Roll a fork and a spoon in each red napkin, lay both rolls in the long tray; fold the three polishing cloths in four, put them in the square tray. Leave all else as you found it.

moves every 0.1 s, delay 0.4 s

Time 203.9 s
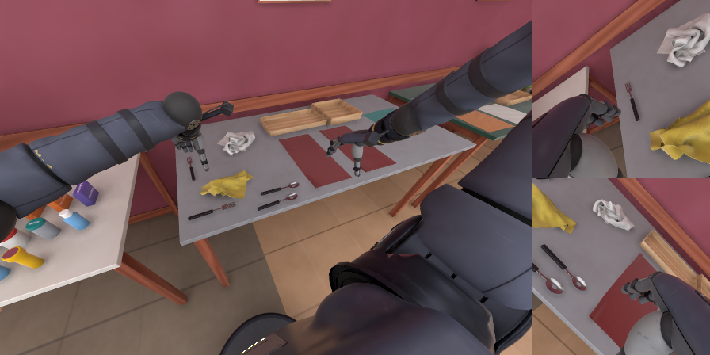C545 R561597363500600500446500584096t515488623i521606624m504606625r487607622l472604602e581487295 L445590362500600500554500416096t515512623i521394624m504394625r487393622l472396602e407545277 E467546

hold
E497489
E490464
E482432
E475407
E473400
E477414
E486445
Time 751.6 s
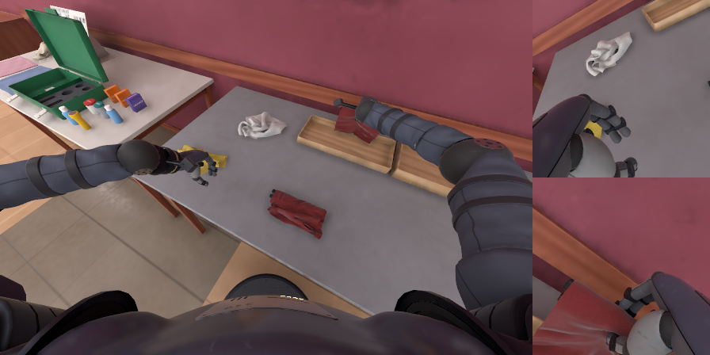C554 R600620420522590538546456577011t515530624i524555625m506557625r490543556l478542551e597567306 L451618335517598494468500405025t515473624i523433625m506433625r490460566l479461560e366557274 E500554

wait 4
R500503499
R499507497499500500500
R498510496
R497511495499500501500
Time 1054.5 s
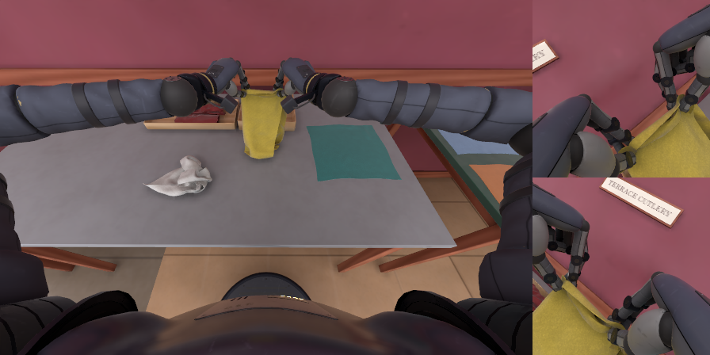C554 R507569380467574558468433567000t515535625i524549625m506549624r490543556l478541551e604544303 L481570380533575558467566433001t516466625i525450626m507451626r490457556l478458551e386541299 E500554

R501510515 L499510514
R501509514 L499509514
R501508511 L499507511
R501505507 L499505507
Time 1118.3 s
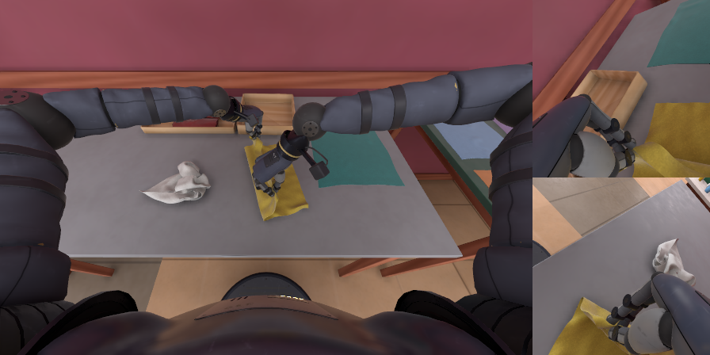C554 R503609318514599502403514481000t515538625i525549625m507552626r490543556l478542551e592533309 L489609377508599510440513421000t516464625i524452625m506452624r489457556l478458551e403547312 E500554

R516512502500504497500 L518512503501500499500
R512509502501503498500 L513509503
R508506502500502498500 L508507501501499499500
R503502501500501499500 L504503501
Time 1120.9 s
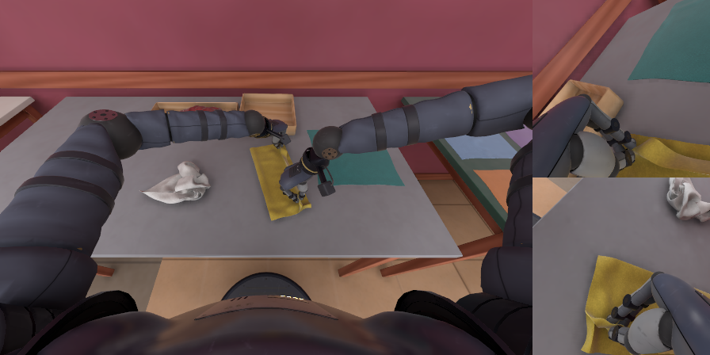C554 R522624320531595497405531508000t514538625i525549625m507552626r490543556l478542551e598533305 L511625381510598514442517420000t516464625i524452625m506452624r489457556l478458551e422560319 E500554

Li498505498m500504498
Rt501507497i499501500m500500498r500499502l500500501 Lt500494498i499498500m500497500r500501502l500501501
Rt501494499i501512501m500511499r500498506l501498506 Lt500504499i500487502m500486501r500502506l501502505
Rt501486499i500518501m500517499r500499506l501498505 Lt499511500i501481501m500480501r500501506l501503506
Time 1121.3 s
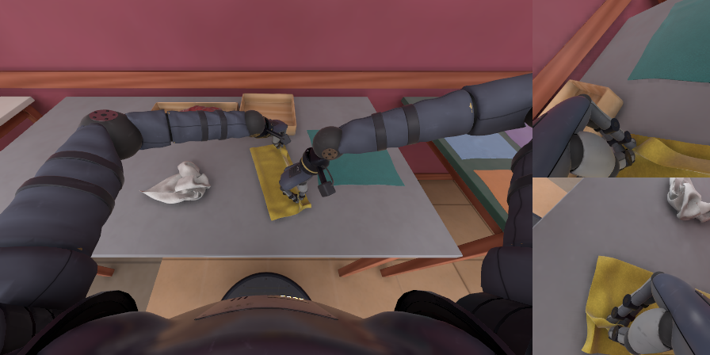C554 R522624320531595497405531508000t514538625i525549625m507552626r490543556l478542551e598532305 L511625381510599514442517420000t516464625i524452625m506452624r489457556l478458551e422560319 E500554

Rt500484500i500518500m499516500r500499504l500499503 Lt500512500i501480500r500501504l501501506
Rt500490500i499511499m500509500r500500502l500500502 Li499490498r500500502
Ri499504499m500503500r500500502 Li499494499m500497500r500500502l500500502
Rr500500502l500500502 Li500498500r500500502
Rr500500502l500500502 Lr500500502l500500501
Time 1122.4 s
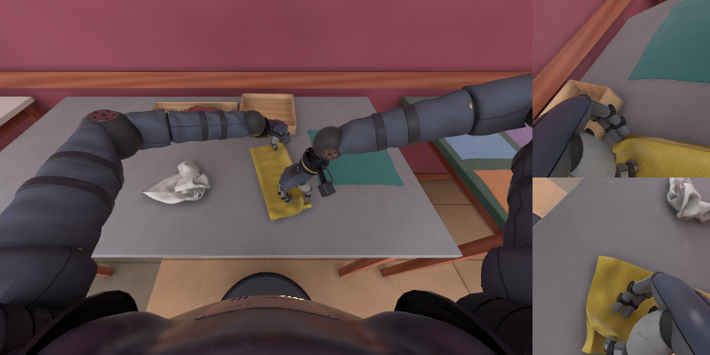C554 R522624320531595497405531508032t515523624i524570625m506570625r490540566l478540559e598532305 L511625381510598514442517420030t515476624i524431626m507431625r490460566l478461560e422560319 E500554

hold
R499493500500500501500 L500493499e500492501
R499486500500501502500 L499486499
R500481500501501503500 L498479498
R500477500501501504500 L497475497500499500500
R500476501500502505500e514492488 L495474496499497501500
R501476503500503507500e516494486 L493476495498496501500
R502476504501504509500 L493476494498495501500
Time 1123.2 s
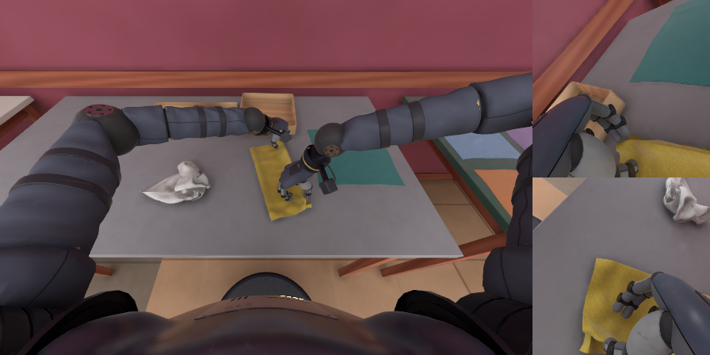C554 R522621320529596497405529509032t515523624i524570625m506570625r490540566l478540559e599531304 L511621381510598514442517420030t515476624i524431626m507431625r490460566l478461560e422557319 E500554

R502477503501504509500 L493477494499495501500
R501482502501504507500 L494482495499496501500
R500489502501502504500 L496488497
R500495502500501502500 L498494499499499500500
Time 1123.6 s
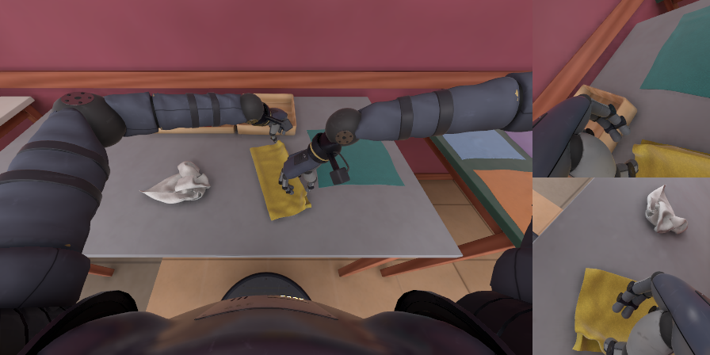C554 R522611321521598497403521512032t515523624i524570625m506570625r490540566l478540559e605528298 L508611379509599513445516418030t515476624i524431626m507431625r490460566l478461560e419550318 E500554

hold
R500500500
hold
B499500500
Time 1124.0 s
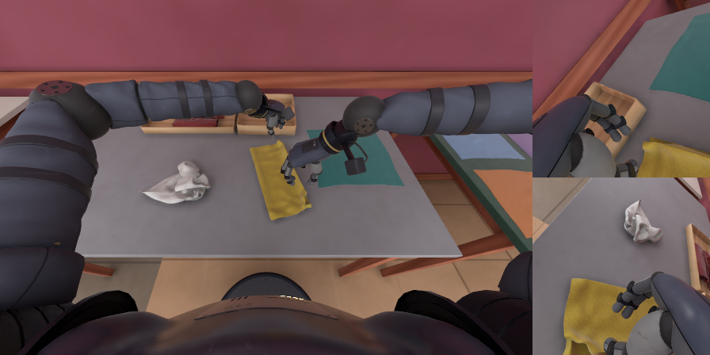C554 R522603322510599498402510517032t515523624i524570625m506570625r490540566l478540559e611529293 L506603377507599512450514415030t515476624i524431626m507431625r490460566l478461560e417546318 E500554

B490500500
B476500500
B465500500
B463500500
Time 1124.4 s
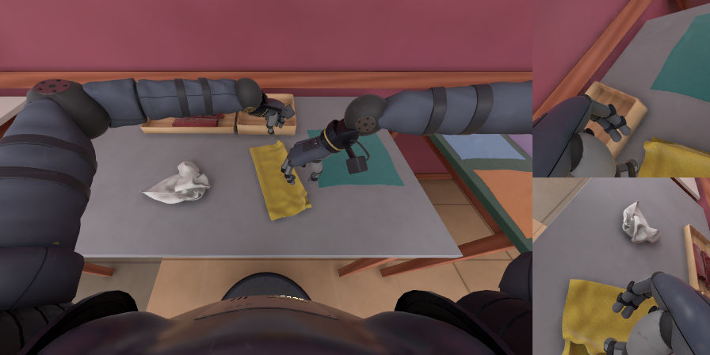C554 R522602322510600498402510518032t515523624i524570625m506570625r490540566l478540559e611529292 L506602377507599512450514414030t515476624i524431626m507431625r490460566l478461560e417545317 E500554

B471500500
B486500500
hold
hold
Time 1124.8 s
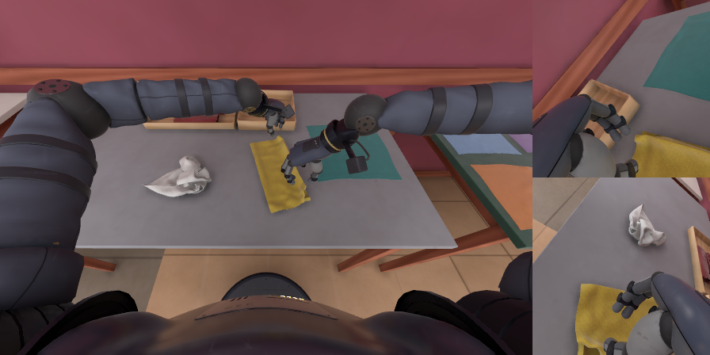C554 R522603322510600497402510518032t515523624i524570625m506570625r490540566l478540559e611529291 L506603376507599511450513414030t515476624i524431626m507431625r490460566l478461560e417545316 E500554

hold
hold
hold
hold
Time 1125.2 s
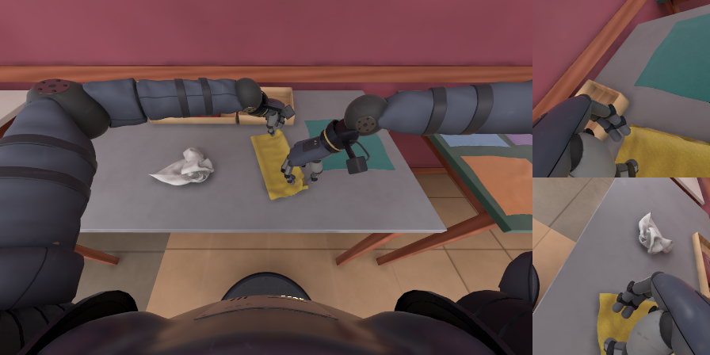C554 R522602322510600498402510518032t515523624i524570625m506570625r490540566l478540559e611529293 L506602377507599512450514414030t515476624i524431626m507431625r490460566l478461560e417546318 E500554

hold
R499501510500504500500t500493500i500507500m500507500 L496501502499499500500t500507500i500492500m500492500
R499500520501509501500 L492500502499497500500
R498501530501512502500 L488501504499496500500t500506500
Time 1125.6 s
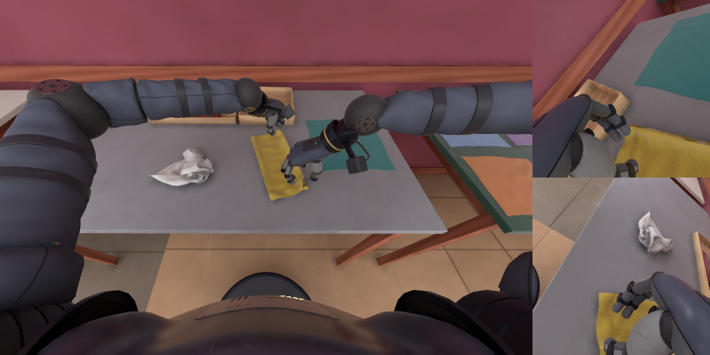C554 R522602323510600498402510518032t515523624i524570625m506570625r490540566l478540559e611529293 L506602377507599512450514414030t515476624i524431626m507431625r490460566l478461560e417546318 E500554

R497502537501514502500e490498509 L485502506498495500500
R497503539501516502500e487497511 L484503507497494500500
R497502539502516502500e487497511 L484502507498494500500
R498502539502515502500e486497511 L485502506498495500500
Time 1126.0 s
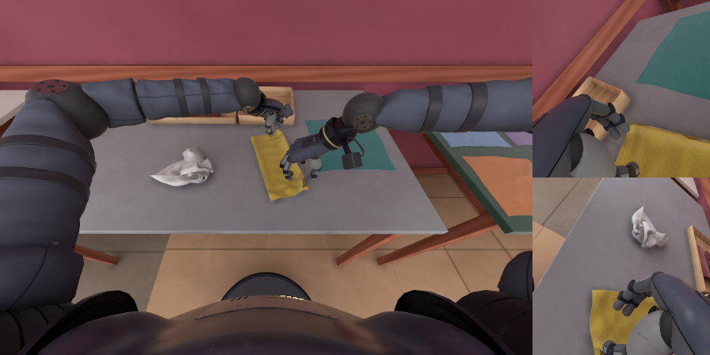C554 R522603327509600498403509524042t515518624i524575625m506576625r490540566l478540559e610529294 L504602378507599511452513413041t515481624i524425626m507425626r490460566l478461560e416546317 E500554

R498502539502515502500 L485502506498495499500
R497502539502516502500 L485502506498495499500
R497502539502516502500 L484502506498495500500
R498502539501516502500e480498513 L484502506498494500500
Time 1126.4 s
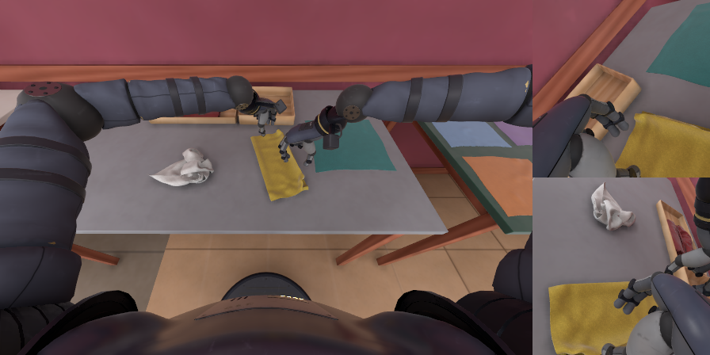C554 R520604344505600497411506546046t515516624i524577625m506577625r490540566l478540559e605529298 L497604380506599508460510409045t515483624i524423626m507423625r490460566l478461560e413546316 E500554

R497502538501516501500 L485502506498494500500
R495505538502516501500 L485502506497495500500
R492509537502516501500 L484502507497495500500
R491510536501515500500 L485502507498495500500
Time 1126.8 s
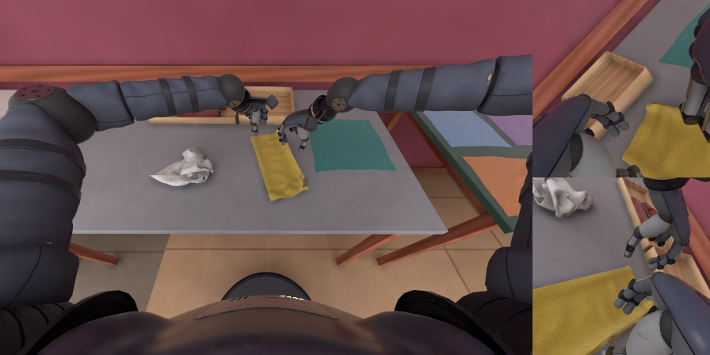C554 R519605361502600499425502566046t515516624i524577625m506577625r490540566l478540559e598529303 L490604383507600506467507406045t515483624i524423626m507423625r490460566l478461560e410547315 E500554

R490510536501515500500e472514515 L485502506498494500500
R490511535501516500500e471518515 L484501506498494500500e497497498
R491512533501516500500e468517514 L485501506498495500500
R493509526501512500500e472511510 L489501504499496500500
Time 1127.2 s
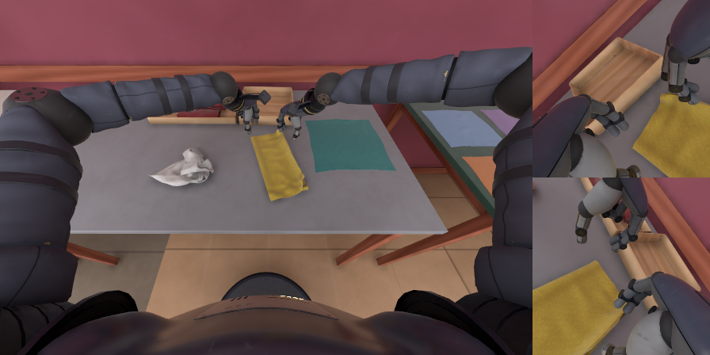C554 R517607379499600499443500582046t515516624i524577625m506577625r490540566l478540559e588530310 L483605386507600502475504403045t515483624i524423626m507423625r490460566l478461560e408547315 E500554

R495505517501508500500e481507506 L493501502499498500500
R498502508 L497500501
R500501502
hold
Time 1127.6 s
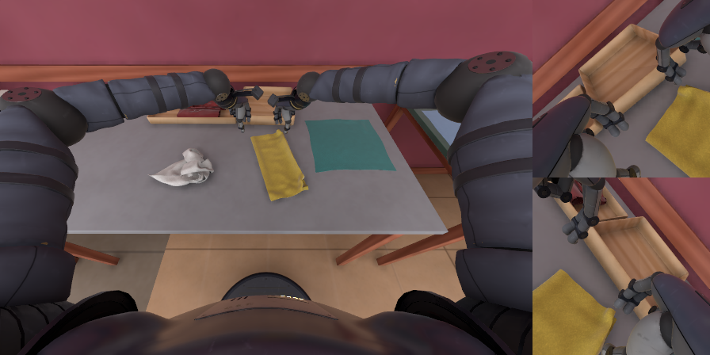C554 R513612394499600500464500593046t515516624i524577625m506577625r490540566l478540559e574537317 L477606388507600500483501401045t515483624i524423626m507423625r490460566l478461560e407547314 E500554

hold
R499509501500501499500
R498518502
R498521503500501500500
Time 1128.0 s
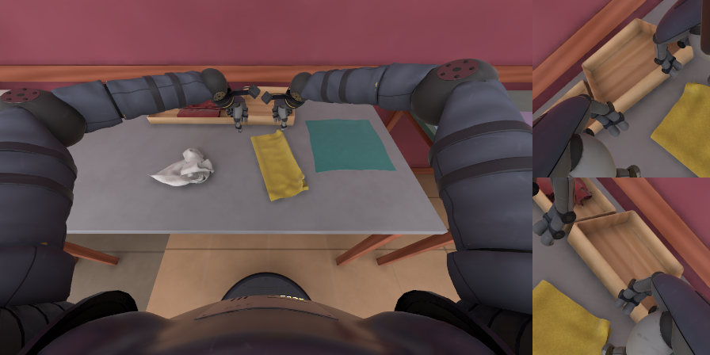C554 R512614399499600501471499596046t515516624i524577625m506577625r490540566l478540559e569539318 L475607389507600499485500401045t515483624i524423626m507423625r490460566l478461560e406547314 E500554

R498519503e497520503
R499511502e499515502
Re501505500
hold
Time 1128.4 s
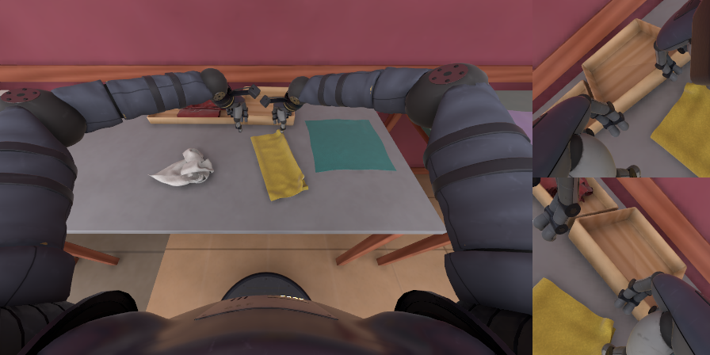C554 R511618400500600501472499596046t515516624i524577625m506577625r490540566l478540559e568541319 L475607389507600499485500401045t515483624i524423626m507423625r490460566l478461560e406547314 E500554

hold
R500504500
R500508500
R499510500
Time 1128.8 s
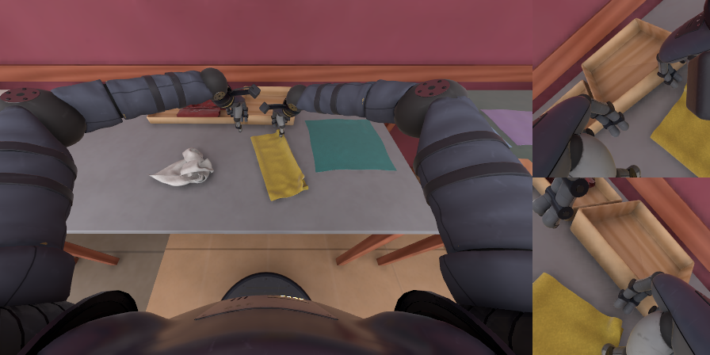C554 R511623400500600501472499596046t515516624i524577625m506577625r490540566l478540559e567547319 L475606389507600499485500401045t515483624i524423626m507423625r490460566l478461560e406547313 E500554

R500511499
R500510499e502511500
R500506500e501510500
R501503500e501504500
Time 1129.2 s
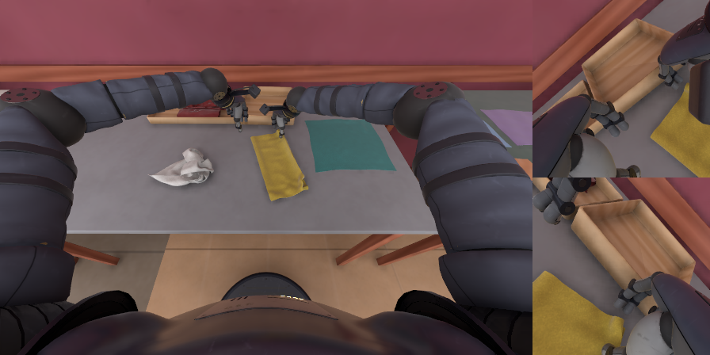C554 R511625400500600501472499596046t515516624i524577625m506577625r490540566l478540559e567548320 L475606389507600499485500401045t515483624i524423626m507423625r490460566l478461560e406547314 E500554

Re500502500
R500503500
hold
Rt500505500i500496500m500496500
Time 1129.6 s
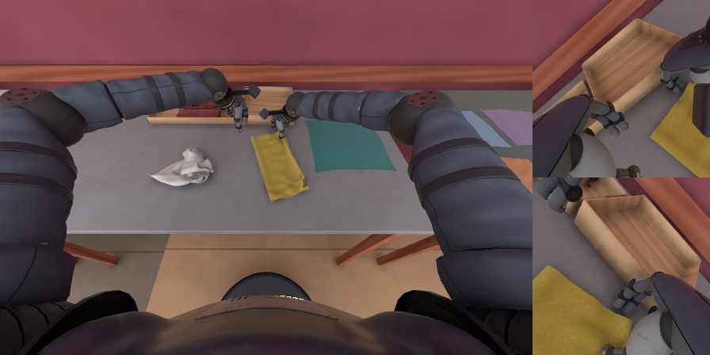C554 R510628400500600501472499596046t515516624i524577625m506577625r490540566l478540559e567551320 L475606389507600499485500401045t515483624i524423626m507423625r490460566l478461560e406547314 E500554

R501503498i500495500
R501503497t500505500i500495500m500495500
R502503497t500505500i500495500m500496500
R502503496i500495500m500496500
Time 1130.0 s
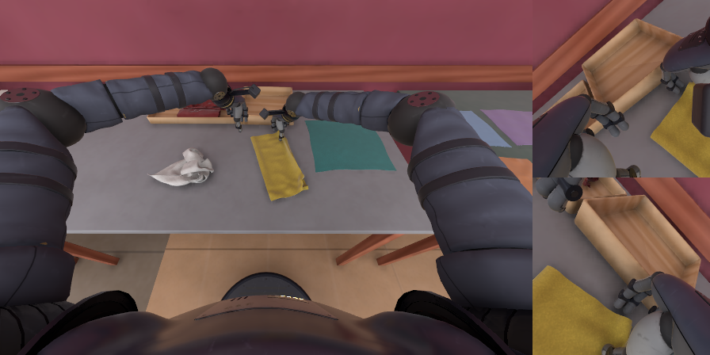C554 R510628400500600500472499596046t515516624i524577625m506577625r490540566l478540559e567552320 L475606389507600499485500401045t515483624i524423626m507423625r490460566l478461560e406547314 E500554

R502503496t500504500i500495500m500496500
R502503496t500503500i500495500m500496500
R502503496t500503500i500495500m500496500
R502503496t500503500i500495500m500495500
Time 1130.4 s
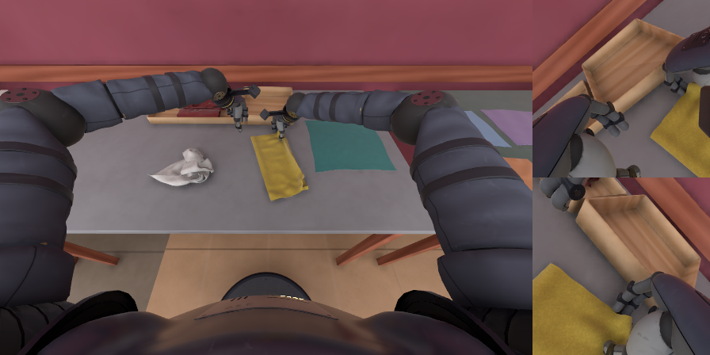C554 R511628399499600500472499596034t515521624i524570625m506571625r490540566l478540559e568551320 L475606389507600499485500401045t515483624i524423626m507423625r490460566l478461560e406547314 E500554

Ri500495500m500495500
Rt500502501i500494500m500495500
Rt500502501i500494500m500495500
Rt500503501i500494500m500495500
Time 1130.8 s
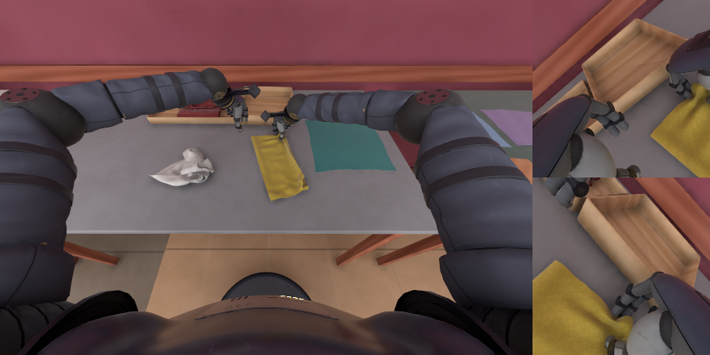C554 R511628398499600501472499596023t515527624i524564626m506566625r490540566l478540559e570550319 L475606389507600499485500401045t515483624i524423626m507423625r490460566l478461560e406547314 E500554

Rt500505500i500494500m500495500
Rt500506500i500494500m500495500
Rt500507500i500493499m500494500
Rt500507499i500493498m500494499
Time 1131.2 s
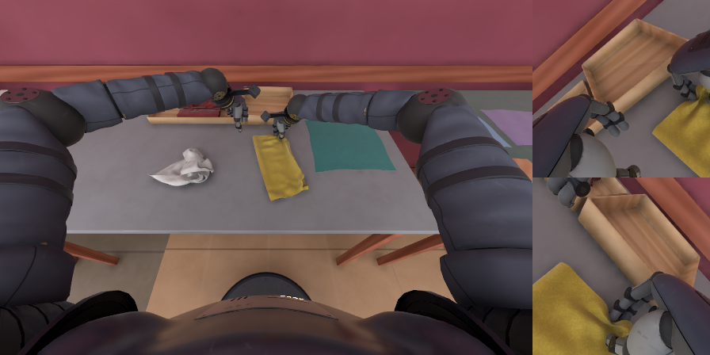C554 R511628397499600501472499596014t515529624i524557626m506560625r490540566l478540559e570550319 L475606389507600499485500401045t515483624i524423626m507423625r490460566l478461560e406547314 E500554

Rt500508499m500494499
Rt500508499m500494499
Rt500502500m500494500
Rt501507498i498498499m499497498
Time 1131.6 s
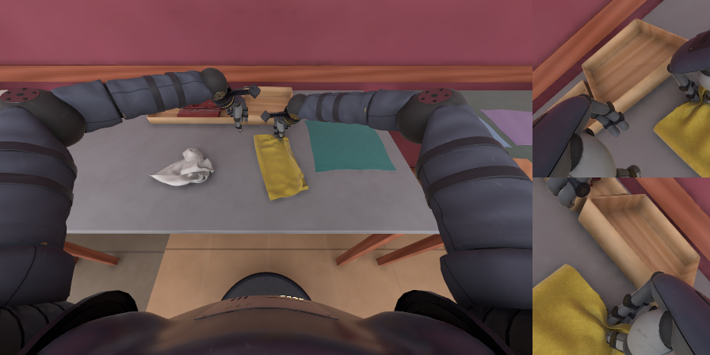C554 R511628397499600501472499596004t515533625i524550626m507554626r490540566l478540559e570550319 L475606389507600499485500401045t515483624i524423626m507423625r490460566l478461560e406547314 E500554

Rt501513496i498496498m499494497r500500498l501500498
Rt501516495i498495498m499494496r500500497
Ri498494498r500500497l501501497
Rr500500497 L500501501500499500500
R501502500499498503500r500500497l500500498 L503503502500498501500
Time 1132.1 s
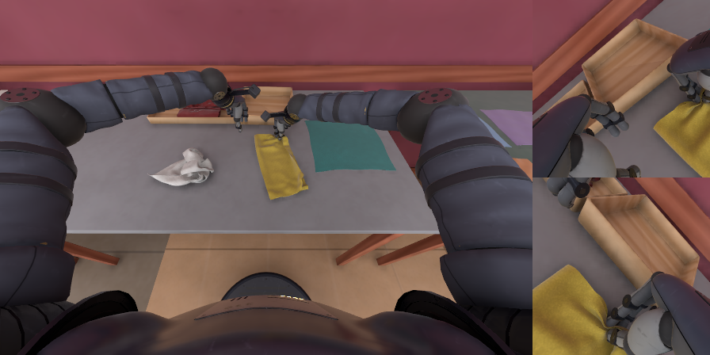C554 R511628397499600501472499596000t515534626i524548625m507550626r490540566l478540559e570550319 L475606389507600499485500401045t515483624i524423626m507423625r490460566l478461560e406547314 E500554

R501501500499496506500r500500497l500500498 L506506503500497502500
R502498500498493509500r500500497l500500498 L509509504500496502500
R502496500498491511500r500501497l500501498 L511510504500496502500
R503494501498491512500l500501498 L511511504500496502500
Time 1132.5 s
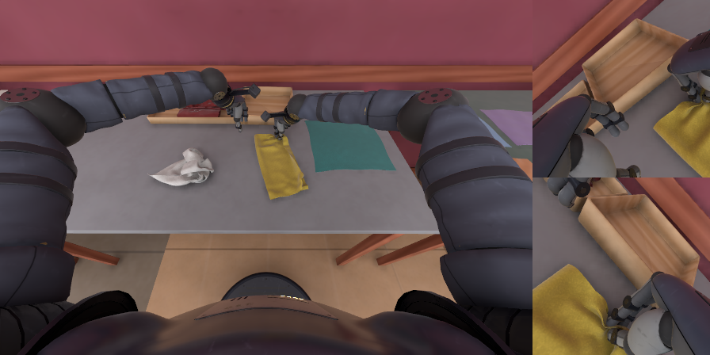C554 R511628397499600501472499596000t515535625i524547625m507551626r490540562l479540556e570550319 L475606389507600499486500401045t515483624i524423626m507423625r490460566l478461560e406547314 E500554

R502494500498491513500r500501498l500501498 L510511504501496502500
R502494500499491513500l500501498 L510511503501497502500
R502495500499491512500r500501499 L510511503501497501500
R502496500500492512500 L510512504501497501500
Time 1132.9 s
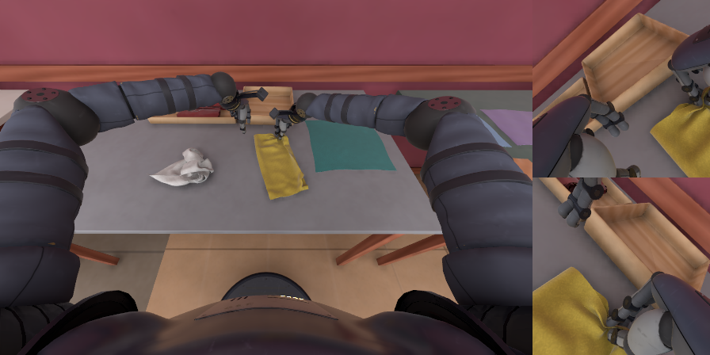C554 R511627397487599497463498593000t515535625i524547625m507551626r490540559l479541554e576554318 L478610391504600499491499400045t515483624i524423626m507423625r490460566l478461560e412548316 E500554

R502497499500492512500r499501499 L509511503500498501500
R502497499500494510500r499501499 L507508502500498501500
R501498499501496507500 L505505501
L502502501
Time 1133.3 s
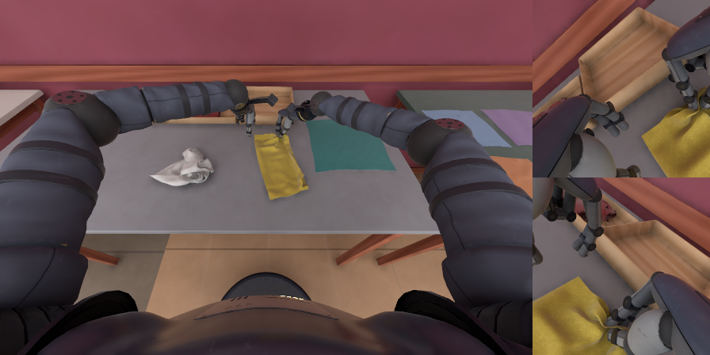C554 R511624397469595492452492587000t515536625i524548625m507550625r490541557l478542551e581564315 L483615392502600500497500400045t515483624i524423626m507423625r490460566l478461560e418551318 E500554

Rr500501500
L500500500
hold
L501500500
